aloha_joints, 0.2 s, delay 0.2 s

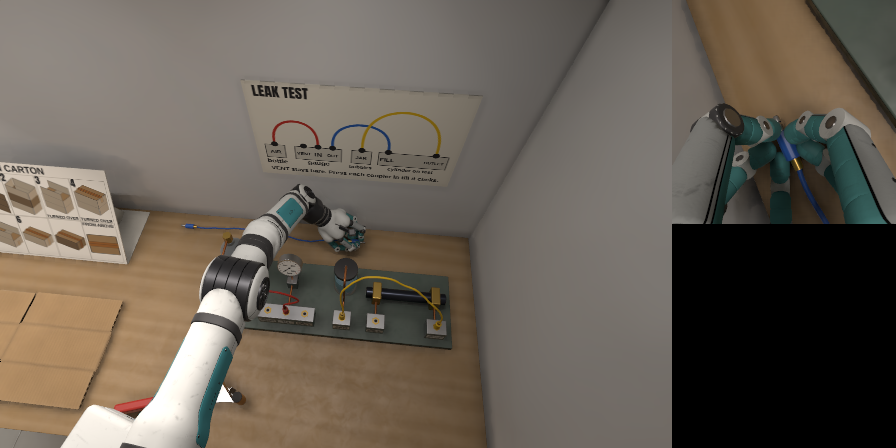R joints -9 88 39 -48 56 -70, 801 -40 35, 20 -60 -78, -24 74 -63, 20, tips 0 -18 143, 14 -5 142, 14 12 143, -13 12 143, -14 -5 141. Torso joints 788. Base. Camera 235 -199 1069, 49 19 -85, 37 -93 0
[-0.158, 1.540, 0.684, -0.844, 0.986, -1.213, 0.13, 0.000, -0.018, 0.143, 0.014, -0.005, 0.142, 0.014, 0.012, 0.143, -0.013, 0.012, 0.143, -0.014, -0.005, 0.141, 0.788, 0.000, 0.000, 0.000]

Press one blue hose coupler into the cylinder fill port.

[-0.156, 1.491, 0.749, -0.850, 0.975, -1.201, 0.03, 0.000, -0.018, 0.142, 0.013, -0.005, 0.142, 0.009, 0.011, 0.141, -0.009, 0.011, 0.141, -0.014, -0.005, 0.141, 0.788, 0.000, 0.000, 0.000]
